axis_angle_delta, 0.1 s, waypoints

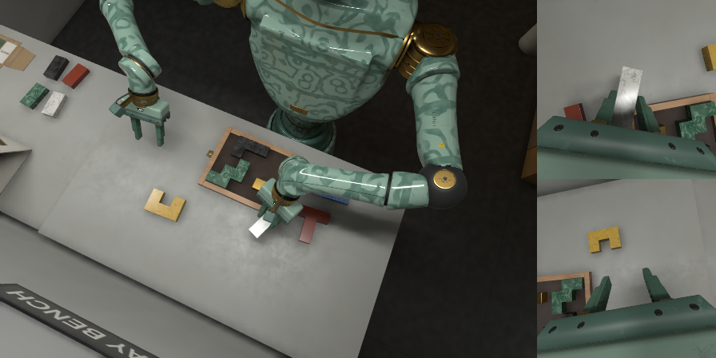R 441 -339 1017, 49 5 -87, 10 -100 0, 55. L 507 50 959, 42 -16 -89, -37 -93 -1, 34. Base. Camera 649 105 1823, -28 -11 -96, -40 92 1

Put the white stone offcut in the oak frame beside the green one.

right position: -0.1 0.0 -0.1
left position: -1.2 -1.8 0.0; rotation: 0.00 0.01 -1.00 14.1; gripper: 2.5
base: 0.0 0.0 0.0
